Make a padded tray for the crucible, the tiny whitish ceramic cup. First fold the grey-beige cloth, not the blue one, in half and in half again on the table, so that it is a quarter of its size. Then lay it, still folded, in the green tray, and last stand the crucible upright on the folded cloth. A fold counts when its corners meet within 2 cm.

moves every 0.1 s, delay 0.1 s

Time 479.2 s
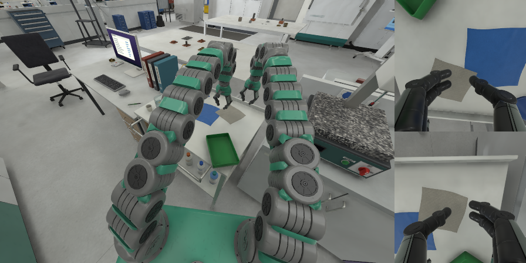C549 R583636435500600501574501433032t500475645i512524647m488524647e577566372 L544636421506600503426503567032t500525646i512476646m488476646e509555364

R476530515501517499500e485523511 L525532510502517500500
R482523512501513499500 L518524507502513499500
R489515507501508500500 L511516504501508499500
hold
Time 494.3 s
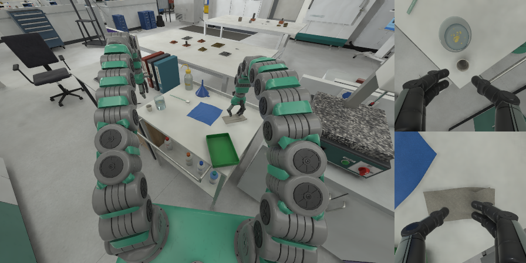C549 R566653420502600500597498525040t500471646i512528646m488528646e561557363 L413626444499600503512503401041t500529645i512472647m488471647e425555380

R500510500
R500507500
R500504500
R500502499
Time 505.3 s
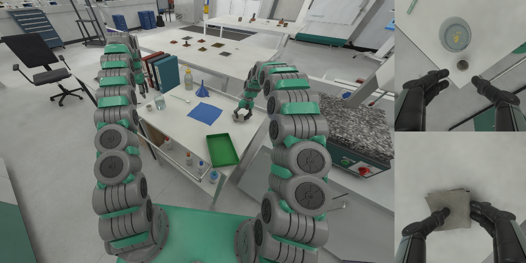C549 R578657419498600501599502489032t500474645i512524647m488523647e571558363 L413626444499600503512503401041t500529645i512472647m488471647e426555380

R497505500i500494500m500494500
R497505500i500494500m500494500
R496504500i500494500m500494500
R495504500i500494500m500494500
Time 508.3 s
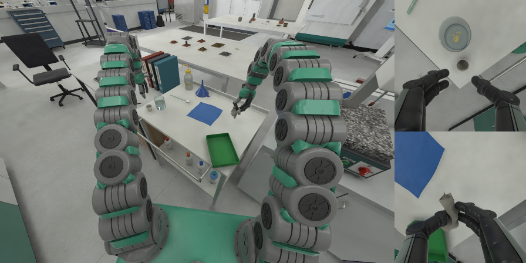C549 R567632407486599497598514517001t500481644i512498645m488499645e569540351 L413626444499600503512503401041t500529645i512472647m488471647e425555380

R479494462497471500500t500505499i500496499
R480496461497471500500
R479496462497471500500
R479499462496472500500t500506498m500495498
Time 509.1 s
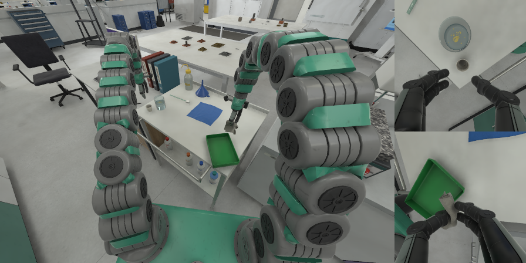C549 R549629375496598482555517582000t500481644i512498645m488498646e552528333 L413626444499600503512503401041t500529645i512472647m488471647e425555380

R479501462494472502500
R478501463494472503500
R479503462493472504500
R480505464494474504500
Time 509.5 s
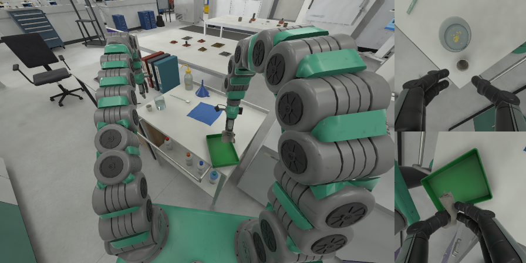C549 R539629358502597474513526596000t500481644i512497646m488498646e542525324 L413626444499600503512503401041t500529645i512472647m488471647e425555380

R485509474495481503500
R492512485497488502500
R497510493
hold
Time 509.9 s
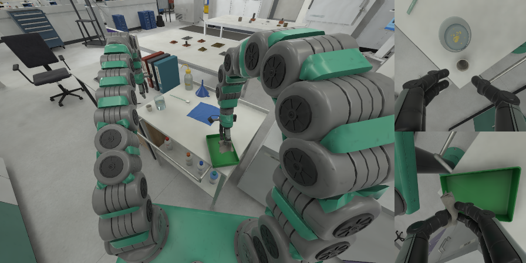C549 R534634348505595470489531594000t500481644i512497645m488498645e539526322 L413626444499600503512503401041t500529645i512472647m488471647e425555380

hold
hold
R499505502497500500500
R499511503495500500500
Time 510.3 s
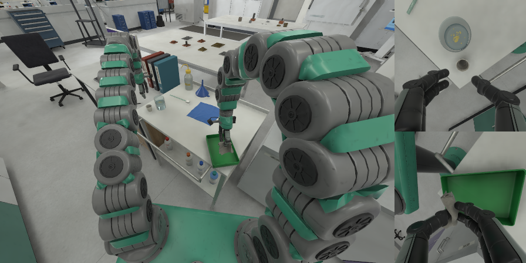C549 R534634348505595468489532594000t500481644i512497645m488498645e539527323 L413626444499600503512503401041t500529645i512472647m488471647e425555380

R499518504493500500500
R500523505492500500500
R499526507492500500500
R499524509493499499500
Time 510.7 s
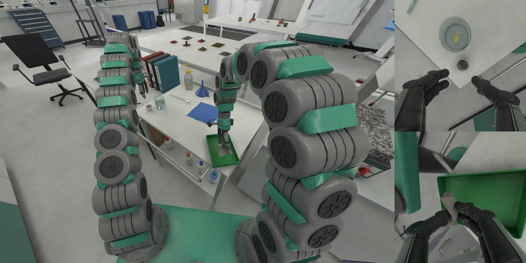C549 R534642350505591459489541590000t500481644i512497645m488498645e538533332 L413626444499600503512503401041t500529645i512472647m488471647e425555380

R499524511494499499500
R499522511495500499500
R499518509497501500500
R498513508498500500500
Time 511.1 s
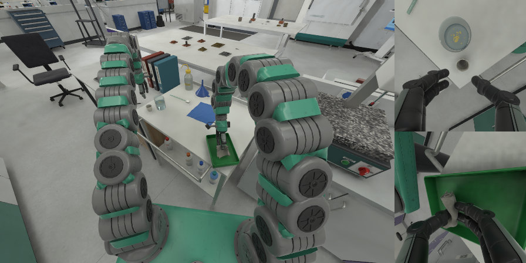C549 R533651354506587451489550586000t500481644i512497645m488498645e537544344 L413626444499600503512504401041t500529645i512472647m488471647e426555380

R499507505
hold
hold
hold
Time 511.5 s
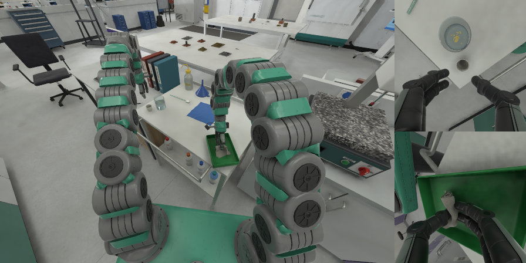C549 R533654355506586450489550586000t500481644i512497645m488498645e536548347 L413626444499600503512503401041t500529645i512472647m488471647e425555380

Ri500497498m500496498 Lt500504500i500496500m500496500
Rt500501499i500507500m500506500 Lt500510500i500490500m500491500
Rt500494501i500520502m500521502 Lt500512500i500488500m500488500
Rt500490501i500524501m500528501
Ri500522501
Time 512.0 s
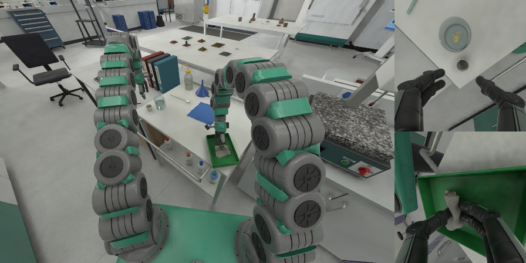C549 R533654355506586450488550586020t500476645i512513646m488515647e536548347 L413626444499600503512503401063t500540645i512461647m488461647e425555380

Ri500515500m500514500
Rm500506500
hold
hold
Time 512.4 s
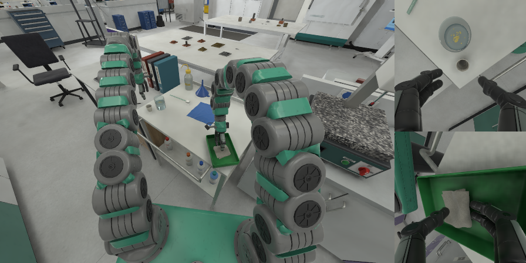C549 R533654355506586450488550586039t500471645i512527647m488527647e536548347 L413626444499600503512503401066t500542645i512460647m488459647e425555380

R500499500
R500497500
R500496500
R500495502
R499495507
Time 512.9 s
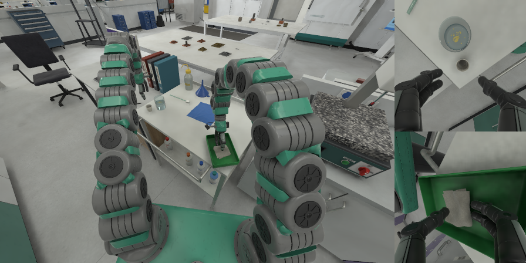C549 R533652355506586450488550586039t500471645i512528647m488528647e537547347 L413626444499600503512503401066t500542645i512460647m488459647e425555380

R498494511
R498492512
R499487510502500500500 L500504500
R499480507511500501500 L500516499499499500500
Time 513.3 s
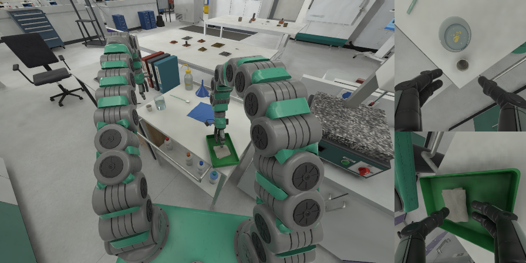C549 R532649360506586450488550586039t500471645i512528647m488528647e536546348 L413626444499600503512503401066t500542645i512460647m488459647e425555380

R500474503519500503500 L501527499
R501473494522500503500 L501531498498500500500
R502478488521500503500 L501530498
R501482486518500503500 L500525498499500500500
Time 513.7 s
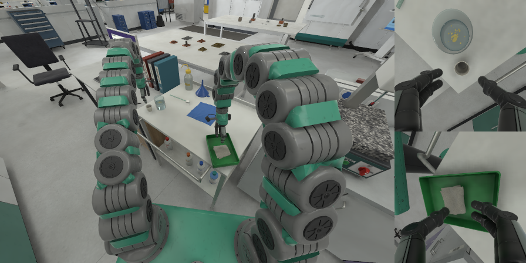C549 R533640360504596474487526596039t500471645i512528646m488528647e539530327 L413637444499600501513501401066t500542645i512459647m488459647e425560382

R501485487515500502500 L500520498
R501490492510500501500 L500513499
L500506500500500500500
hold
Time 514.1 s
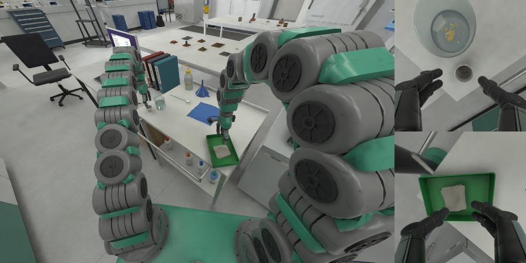C549 R533635356501600493487507599039t500471645i512528646m488528647e540524314 L413644443500600500513500401066t500542645i512459647m488459647e425562382

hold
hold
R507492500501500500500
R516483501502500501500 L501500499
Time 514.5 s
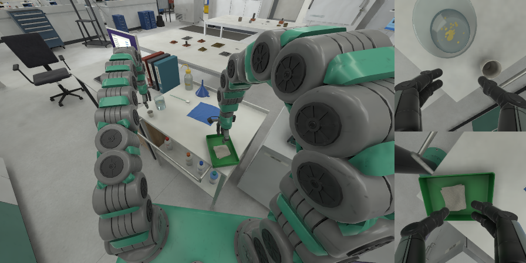C549 R533635356501600493487507599039t500471645i512528646m488528647e541523313 L413644443500600500513500401066t500542645i512459647m488459647e425562382

R527473501503500501500 L501500498
R536468501503500500500 L501500497
R543469502503500500500 L501499497
R548474503503500500500 L502499497
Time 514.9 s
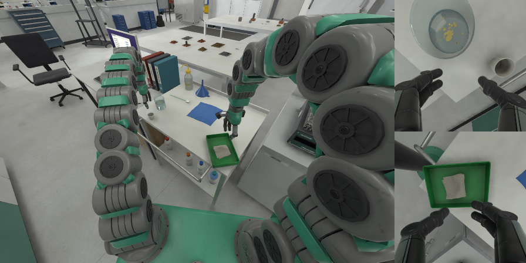C549 R545623356500600497487503599039t500471645i512528646m488528647e552517306 L414644442500600500513500401066t500542645i512459647m488459647e426561382

R550480503 L502499498
R551484502 L501499498
R552487501500500499500 L501499497
R553488502 L501499497
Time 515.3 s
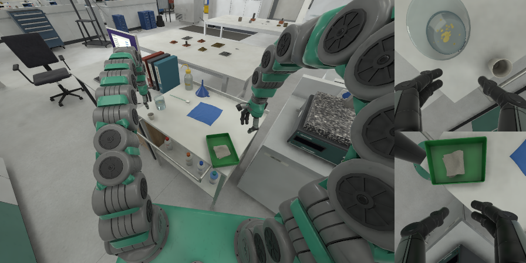C549 R566615357499600499487500599039t500471645i512528646m488528647e567514302 L414644441500600500513500401066t500542645i512459647m488459647e426559381

R553489503 L502500497
R552489503 L502500497
R543492502 L501500498500500499500
R531494501 L500500498
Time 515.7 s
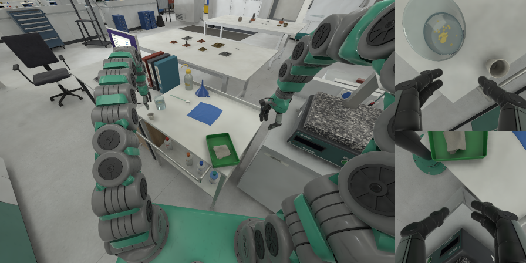C549 R588610358499600500487500599039t500471645i512528646m488528647e581514301 L415644440500600500513500401066t500542645i512459647m488459647e426558380

R516496501 L500501499
hold
hold
hold
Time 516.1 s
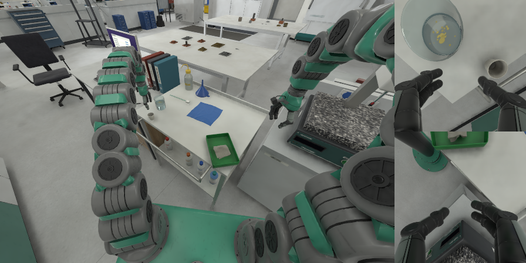C549 R594609358500600500487500599039t500471645i512528646m488528647e583514301 L415644440500600500513500401066t500542645i512459647m488459647e426558380

hold
L503500491
L507500480
L512499469
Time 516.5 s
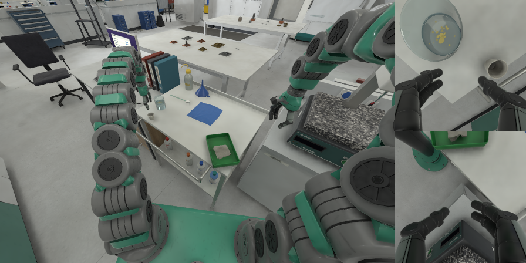C549 R594609358500600500487500599039t500471645i512528646m488528647e582514301 L415644439500600500513500401066t500542645i512459647m488459647e427557379

L515499461499500501500
L514499464
L510499474
L505500486
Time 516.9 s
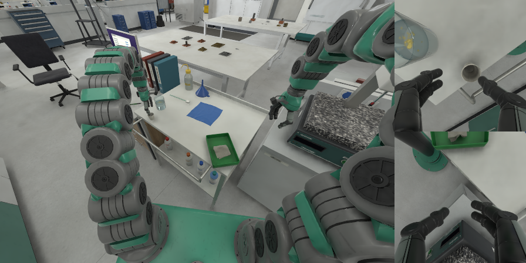C549 R594609358500600500487500599039t500471645i512528646m488528647e582514301 L421644423499600501513501401066t500542645i512459647m488459647e432545366

hold
L500499500
hold
L500500500
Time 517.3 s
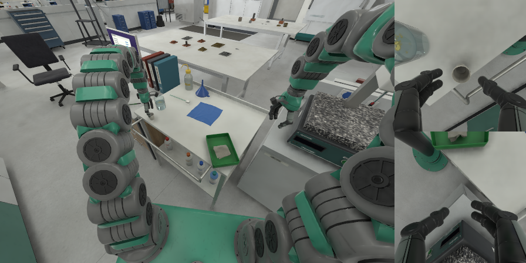C549 R594609358500600500487500599039t500471645i512528646m488528647e582514301 L422644421499600500513500401066t500542645i512459647m488459647e432545366

L500504500
L501509499
L501515499
L501518498500500499500
L500517498
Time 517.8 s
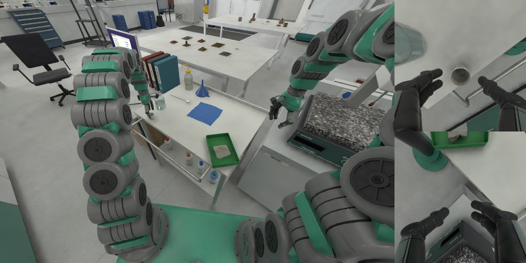C549 R594609358500600500487500599039t500471645i512528646m488528647e582514301 L422649421500600500513500401066t500542645i512459647m488459647e432548367

L500513498
L500508498
hold
hold
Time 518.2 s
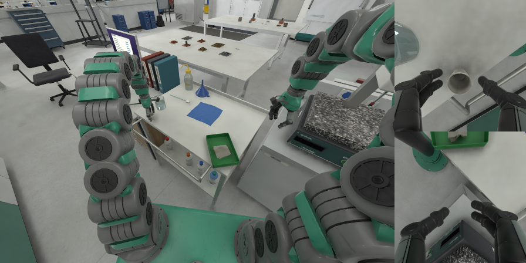C549 R594609358500600500487500599039t500471645i512528646m488528647e582514301 L422653420500600500513500401066t500542645i512459647m488459647e431549367

hold
Lt500495500i500505500m500505500
hold
Lt500495500i500505500m500505500
Lt500495500i500505500m500505500
Lt500495500i500505500m500505500
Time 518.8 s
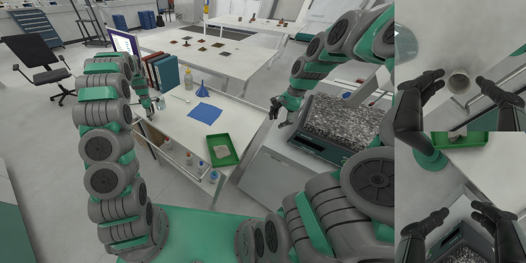C549 R594609358500600500487500599039t500471645i512528646m488528647e582514301 L422653420500600500513500401055t500536645i512465647m488465647e431549367

Lt500495500i500505500m500505500
Lt500495500i500505500m500505500
Lt500495500i500505500m500505500
Lt500495500i500505500m500505500
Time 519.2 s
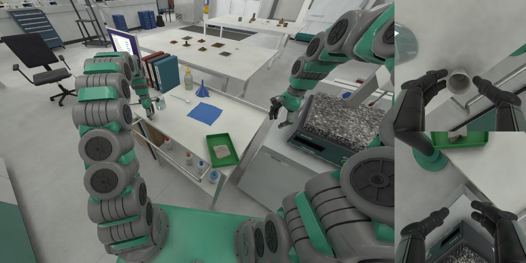C549 R594609358500600500487500599039t500471645i512528646m488528647e582514301 L422653420500600500513500401043t500530646i512471647m488470647e431549367

Lt500495500i500505500m500505500
Lt500495500i500505500m500505500
Lt500495500i500505500m500505500
Lt500501500i500506500m500501500
Lt500497499i500502499m500503499
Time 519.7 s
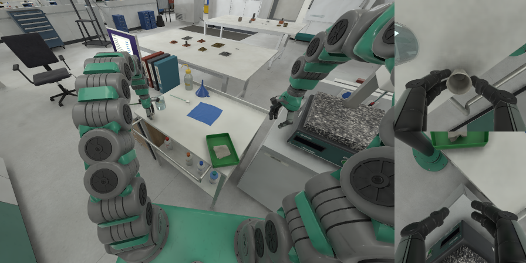C549 R594609358500600500487500599039t500471645i512528646m488528647e582514301 L422653420500600500513500401034t500527646i512477647m488475647e431549367

Lt500493498i500503498m500505498
Lt500491498
Li500504499
Lt500493498m500505499
Lt500494498m500506499
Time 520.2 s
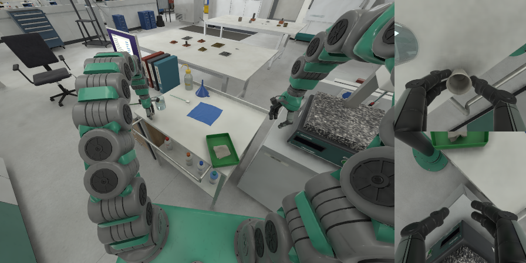C549 R594609358500600500487500599039t500471645i512528646m488528647e582514301 L422653420500600500513500401032t500525646i512476646m488474647e431549367

hold
hold
L500488500
L501475500
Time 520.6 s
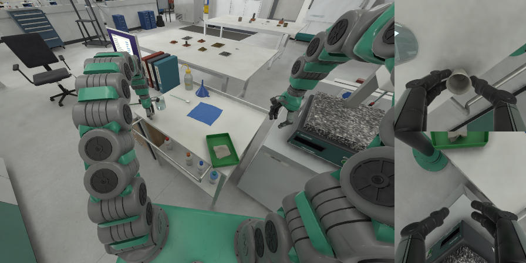C549 R594609358500600500487500599039t500471645i512528646m488528647e582514301 L422653420500600500513500401032t500525645i512476646m488475647e431549367

L506462497
L513457492
L526463484t500493498i500506499m500507498
L539475476t500492497m500508498
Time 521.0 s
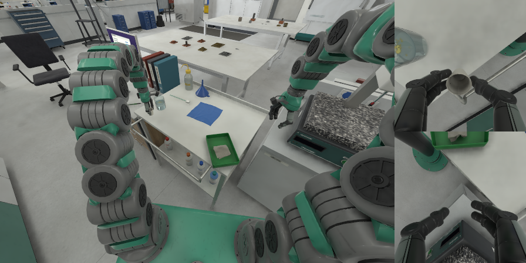C549 R594609358500600500487500599039t500471645i512528646m488528647e582514301 L426637418500600501513501401032t500525645i512476646m488475647e436538360

L547485471t500491497
L548490470i500506498
L549493470t500492498
L549495470
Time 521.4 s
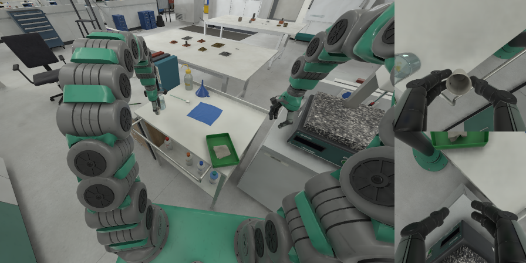C549 R594609358500600500487500599039t500471645i512528646m488528647e582514301 L444631406500600501513501401032t500524645i512477647m488475647e450530348

L549497470
L549497469
L550498470
L550499470
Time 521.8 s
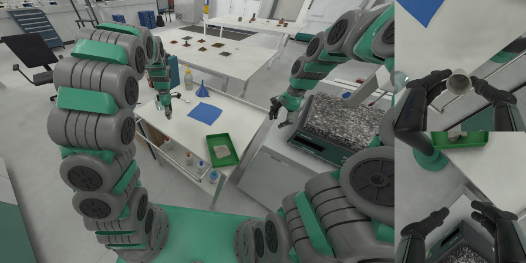C549 R594609358500600500487500599039t500471645i512528646m488528647e582514301 L464630393500600501513501401032t500525645i512477646m488475647e465526338

L549499470
L549499470
L549501469
L549501469
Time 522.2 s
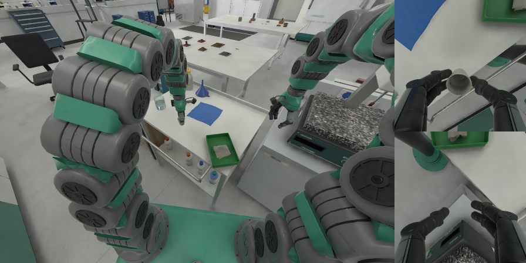C549 R594609358500600500487500599039t500471645i512528646m488528647e582514301 L482630382500600501513501401032t500525645i512477646m488475647e476524329

L550501470
L550501470
L549502470
L548502470
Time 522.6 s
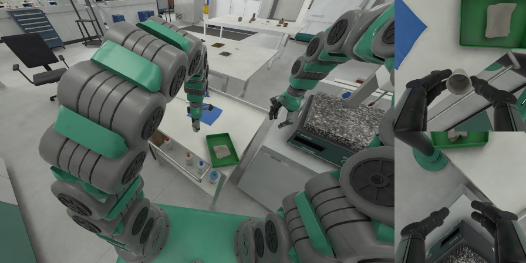C549 R594609358500600500487500599039t500471645i512528646m488528647e582514301 L502630369500600500513501401032t500525645i512477646m488475647e490524318

L548503469
L549505469
L548510471e532511478
L543515474
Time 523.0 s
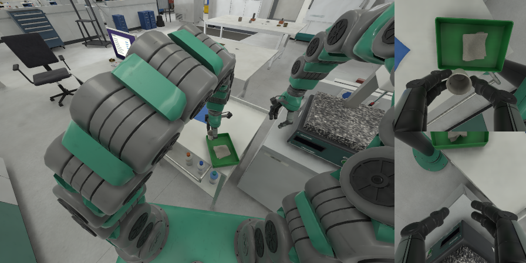C549 R594609358500600500487500599039t500471645i512528646m488528647e582514301 L525632355500600500513500401032t500525645i512477646m488475647e507527304

L527521483
L511524493
L501517499
hold
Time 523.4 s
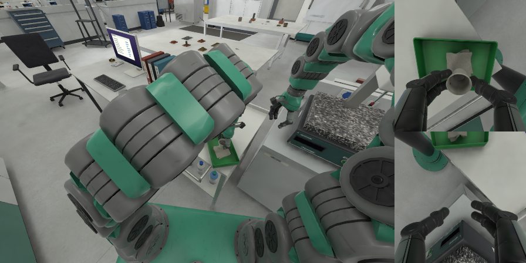C549 R594609358500600500487500599039t500471645i512528646m488528647e582514301 L534641348500600500513500401032t500525645i512477646m488475647e513532303

Lt500493498i500505499m500507498
Lt500494499i500503500m500506499
L500501500
L500505501i500504499
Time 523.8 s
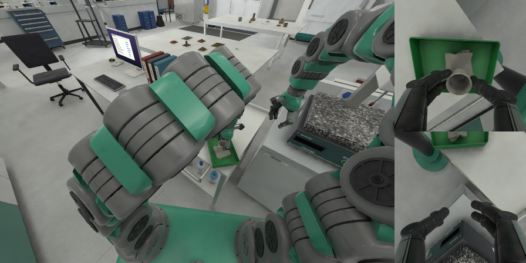C549 R594609358500600500487500599039t500471645i512528646m488528647e582514301 L534641349500600500513500401032t500525645i512477647m488475647e513532303

L500510501
L500512500
L500512500
L500512500
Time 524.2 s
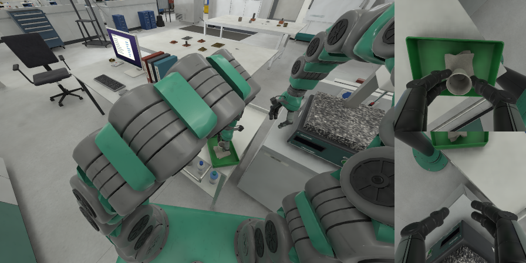C549 R594609358500600500487500599039t500471645i512528646m488528647e582514301 L534645349500600500513500401032t500525646i512477647m488475647e514535305

L500513500
L501511501
L501509501
L501507500
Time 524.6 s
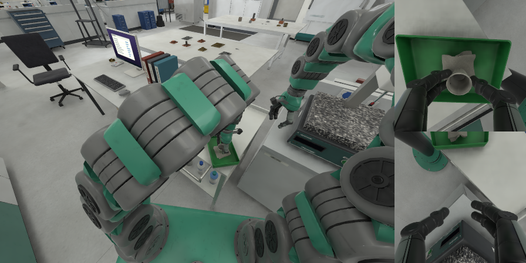C549 R594609358500600500487500599039t500471645i512528646m488528647e582514301 L534650349500600500513500401032t500525646i512477647m488475647e515537307

L500505500
L500502500
hold
Lt500493498
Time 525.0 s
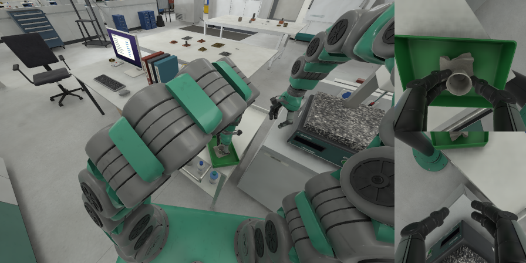C549 R594609358500600500487500599039t500471645i512528646m488528647e582514301 L534651349500600500513500401032t500525646i512477647m488475647e515538307

Lt500494498
Lt500495499i500503499m500504499
Lt500499500i500501500m500501500
Lt500501500i500499500m500499500
Lt500501500m500499500
Lt500502500i500498500m500498500
